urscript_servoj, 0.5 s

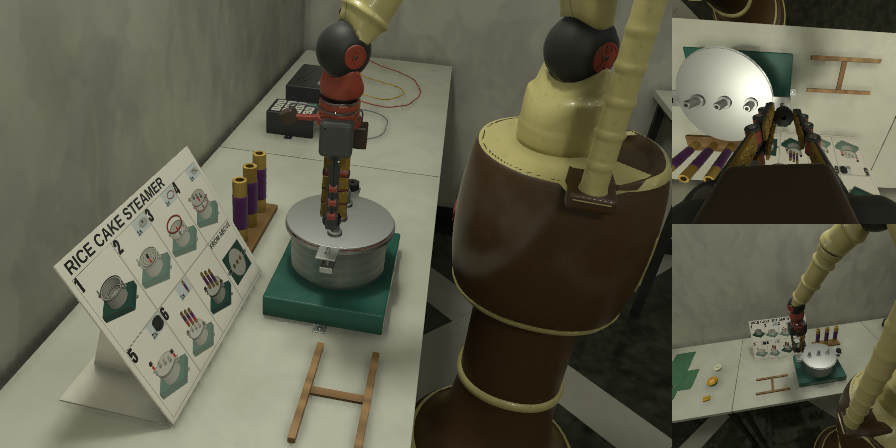R joints -43 8 36 102 0 33 -149, 387 330 236, 0 0 -100, -21 98 0, 29. Torso joints 335. Base. Camera 141 1211 760, 22 -83 -51, -95 -30 6
servoj([-0.7466, 0.1464, 0.6274, 1.7847, -0.0005, 0.5783, -2.6049])
rq_move(199)
set_torso([0.335])
set_base([0.000, 0.000, 0.0000])

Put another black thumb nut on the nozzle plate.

servoj([-0.7428, 0.1510, 0.6340, 1.7871, -0.0042, 0.5641, -2.6057])
rq_move(255)
